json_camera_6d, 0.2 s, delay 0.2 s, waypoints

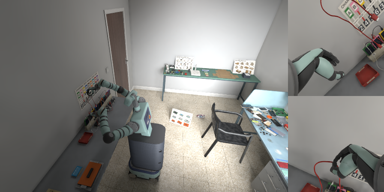R -588 -2 1516, -31 95 3, -94 -31 11, 0, tips 15 32 91, 16 43 92, 6 37 56. L -535 236 1471, -32 75 58, 92 39 1, 29, tips 12 -19 104, 18 -60 106, 3 -60 105. Base. Camera 2147, -1 -83 -55
{"right": {"position": [-0.588, -0.002, 1.516], "rotation": [-0.118, -0.004, -0.993, -0.944, -0.309, 0.114], "gripper": 0.000, "thumb": [0.015, 0.032, 0.091], "index": [0.016, 0.043, 0.092], "middle": [0.006, 0.037, 0.056]}, "left": {"position": [-0.535, 0.236, 1.471], "rotation": [0.220, -0.542, 0.811, 0.921, 0.389, 0.010], "gripper": 0.029, "thumb": [0.012, -0.019, 0.104], "index": [0.018, -0.060, 0.106], "middle": [0.003, -0.060, 0.105]}, "base": [0.000, 0.000, 0.000]}

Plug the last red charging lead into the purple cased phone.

{"right": {"position": [-0.597, 0.010, 1.497], "rotation": [-0.118, -0.006, -0.993, -0.943, -0.312, 0.114], "gripper": 0.000, "thumb": [0.015, 0.035, 0.089], "index": [0.017, 0.039, 0.089], "middle": [0.006, 0.037, 0.057]}, "left": {"position": [-0.534, 0.236, 1.471], "rotation": [0.218, -0.540, 0.813, 0.921, 0.389, 0.012], "gripper": 0.029, "thumb": [0.012, -0.019, 0.104], "index": [0.018, -0.061, 0.105], "middle": [0.003, -0.060, 0.105]}, "base": [0.000, 0.001, 0.000]}
